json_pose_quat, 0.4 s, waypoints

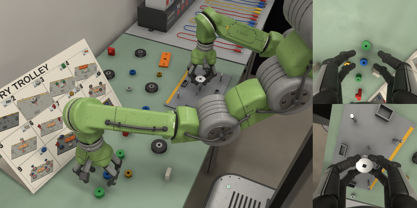R 374 -113 60, 0 -1 -100, 90 43 0, 16, tips 19 -16 145, 18 15 145, -18 14 145, -18 -16 145. L 479 427 64, -1 -1 -100, 95 30 -1, 51, tips 18 38 147, 18 -30 147, -18 -31 147, -18 30 147. Base. Camera 139 765 785, 31 -65 -69, -90 -44 0
{"right": {"position": [0.374, -0.113, 0.060], "rotation": [0.003, 0.536, 0.844, -0.002], "gripper": 0.016, "thumb": [0.019, -0.016, 0.145], "index": [0.018, 0.015, 0.145], "middle": [-0.018, 0.014, 0.145], "ring": [-0.018, -0.016, 0.145]}, "left": {"position": [0.479, 0.427, 0.064], "rotation": [0.000, 0.593, 0.805, -0.008], "gripper": 0.051, "thumb": [0.018, 0.038, 0.147], "index": [0.018, -0.030, 0.147], "middle": [-0.018, -0.031, 0.147], "ring": [-0.018, 0.030, 0.147]}, "base": [0.000, 0.000, 0.000]}

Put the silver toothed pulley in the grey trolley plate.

{"right": {"position": [0.374, -0.114, 0.060], "rotation": [0.000, 0.535, 0.845, -0.002], "gripper": 0.000, "thumb": [0.017, 0.003, 0.136], "index": [0.021, -0.015, 0.129], "middle": [-0.015, -0.012, 0.132], "ring": [-0.015, 0.015, 0.127]}, "left": {"position": [0.482, 0.435, 0.055], "rotation": [-0.003, 0.586, 0.810, -0.002], "gripper": 0.033, "thumb": [0.018, 0.028, 0.147], "index": [0.018, -0.028, 0.146], "middle": [-0.018, -0.028, 0.147], "ring": [-0.018, 0.027, 0.147]}}
